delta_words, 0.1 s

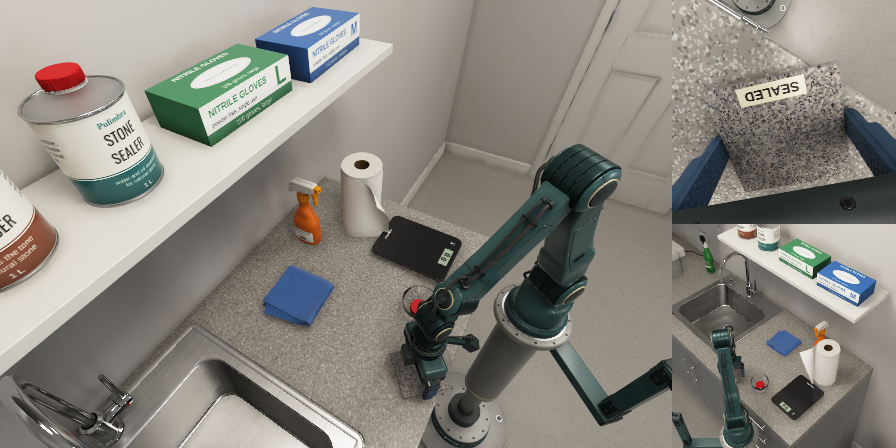R 150 798 308, 0 100 0, 20 0 -98, 100. Camera 819, -3 73 69, 100 4 0

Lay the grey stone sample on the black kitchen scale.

R up 41 away 2 close 20
